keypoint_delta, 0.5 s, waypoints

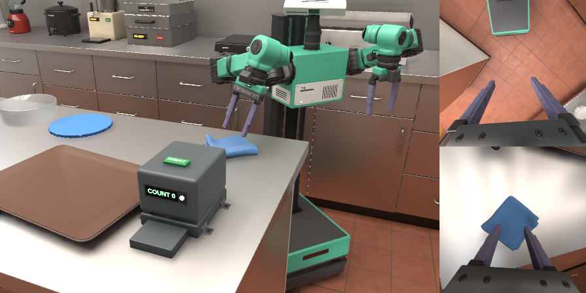R 42 416 1052, -34 93 -11, -82 -23 53, 50. L 517 423 1232, 0 100 0, 92 0 40, 80. Camera 486, 0 41 91, 100 0 0

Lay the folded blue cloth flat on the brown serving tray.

R601558502356395442416400474 L500500499
